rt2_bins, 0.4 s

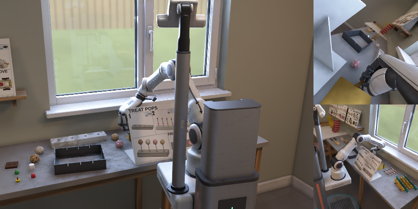R 649 234 75, 0 0 -100, -21 98 0, 0, tips 21 54 177, 34 75 179, 9 76 178, -14 57 94, -30 56 84. Base. Camera -1197 548 832, 92 -24 -30, -25 -97 2

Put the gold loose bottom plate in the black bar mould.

0 128 128 130 128 128 128 255 131 155 114 124 113 121 127 117 120 128 128 124 129 128 125 128 128 128
